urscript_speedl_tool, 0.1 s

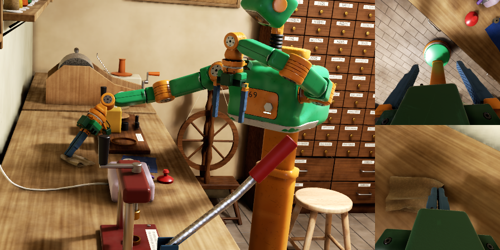R -359 591 1807, -48 72 -51, -69 5 72, 2. L 154 381 1644, 0 100 0, -83 0 55, 80. Camera 607, 2 25 97, 100 -8 0

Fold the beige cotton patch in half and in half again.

speedl(in_tool([0.000, 0.000, 0.000, 0.00, 0.00, 0.00]), a=5) # right
rq_move(237) # right
speedl(in_tool([0.000, 0.000, 0.000, 0.00, 0.00, 0.00]), a=5) # left
rq_move(0) # left
